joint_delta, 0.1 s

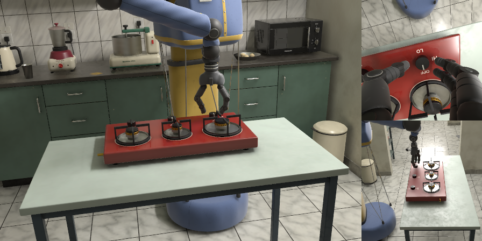R joints 89 46 -116 126 -68 -17 107, 549 -226 102, 1 1 -100, 50 86 2, 60, tips 0 -42 177, 15 40 178, -15 41 178. Torso joints 861. Base. Camera 1953 -950 632, -87 35 -34, 39 92 -5

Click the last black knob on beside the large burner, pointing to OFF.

R516504509515483517514501t500500500i500501500m500500500 B500500500
